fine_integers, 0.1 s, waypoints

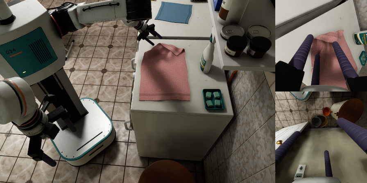R 591 -96 1212, 0 0 -100, 0 100 0, 116. L 194 709 920, 36 55 -75, 75 31 59, 64. Camera 951 -16 1789, -48 33 -81, 64 77 -5
59127,-9616,121160,0,-31398,29,11600,19402,70904,92017,14625,25069,10908,6397

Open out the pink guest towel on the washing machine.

59045,-9535,121188,-2,-31405,9,11600,20035,70348,89577,14660,25114,10944,6397
